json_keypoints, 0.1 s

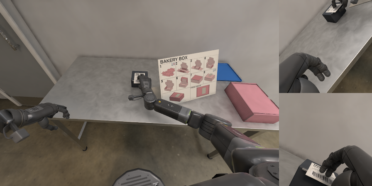R 653 -140 876, 76 8 -65, 65 -16 74, 26, tips 15 26 124, 23 67 125, 6 67 125, -10 40 66, -21 39 60. L 387 270 952, 7 -5 -100, -81 57 -8, 41, tips 15 -19 125, 24 -75 125, 6 -75 126, -10 -40 66, -21 -40 59. Base. Head -12 46. Camera 84 -15 1401, 66 -15 -74, -21 -98 1
{"right": {"points": [561.8, -149.2, 953.5, 638.0, -135.7, 858.9, 668.0, -143.4, 893.2], "thumb": [14.9, 26.2, 124.2], "index": [23.4, 67.4, 125.5], "middle": [6.3, 67.3, 125.3], "ring": [-9.7, 40.2, 66.3], "little": [-21.4, 39.3, 59.6]}, "left": {"points": [379.1, 276.3, 1071.3, 362.3, 287.7, 949.2, 412.1, 252.6, 954.4], "thumb": [14.7, -19.1, 124.7], "index": [23.8, -75.4, 125.4], "middle": [5.9, -75.0, 125.6], "ring": [-9.9, -40.3, 66.0], "little": [-21.2, -39.6, 59.1]}, "base": [0.0, 0.0, 0.000], "head": [-0.210, 0.804]}

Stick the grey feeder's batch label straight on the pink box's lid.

{"right": {"points": [561.1, -148.8, 953.6, 640.2, -136.2, 862.3, 664.4, -142.4, 890.0], "thumb": [14.9, 31.2, 124.2], "index": [23.4, 62.4, 125.5], "middle": [6.3, 62.3, 125.3], "ring": [-10.5, 40.3, 66.4], "little": [-21.2, 39.3, 59.7]}, "left": {"points": [379.1, 276.3, 1071.3, 362.2, 287.7, 949.1, 412.1, 252.6, 954.3], "thumb": [14.8, -18.9, 124.7], "index": [23.8, -75.5, 126.1], "little": [-21.7, -39.5, 58.5]}}
